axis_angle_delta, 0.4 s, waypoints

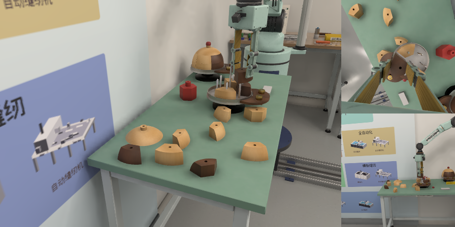R 816 -251 185, 0 0 -100, -74 -68 0, 52. Base. Camera 1923 -397 512, -90 -12 -43, -12 99 -2

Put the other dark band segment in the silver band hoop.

position: -0.1 -0.1 -1.1; gripper: 4.3
base: 0.0 0.0 0.0
